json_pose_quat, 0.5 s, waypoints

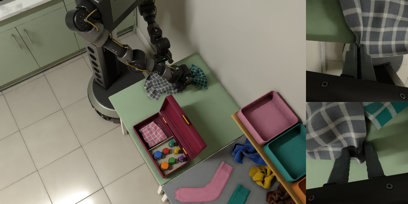R 532 17 13, 2 -6 -100, 53 85 -4, 24. L 351 77 40, 13 -8 -99, -50 -87 0, 3. Base. Camera 857 -807 1753, -22 34 -91, 80 60 3
{"right": {"position": [0.532, 0.017, 0.013], "rotation": [0.019, 0.273, 0.961, -0.027], "gripper": 0.024}, "left": {"position": [0.351, 0.077, 0.040], "rotation": [0.021, 0.963, -0.257, 0.074], "gripper": 0.003}, "base": [0.000, 0.000, 0.000]}

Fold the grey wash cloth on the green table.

{"right": {"position": [0.531, 0.014, 0.011], "rotation": [0.019, 0.273, 0.961, -0.031], "gripper": 0.012}, "left": {"gripper": 0.002}}
